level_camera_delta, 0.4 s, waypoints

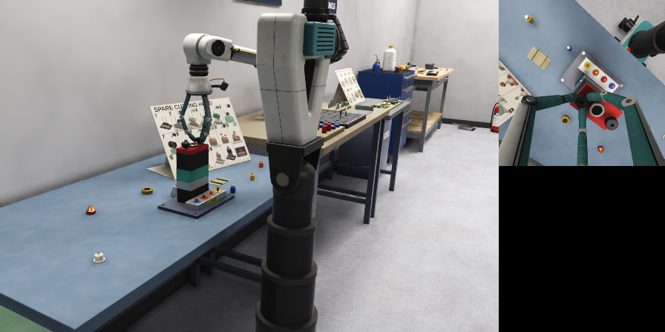R -154 335 1408, 0 100 0, -34 0 -94, 17, tips 0 -15 198, 13 8 199, -12 9 199. Base. Camera 548, 1 29 96, 100 -3 0

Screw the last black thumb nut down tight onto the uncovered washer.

R500499500500578501509t500525490i466479482m530478484 B500500500
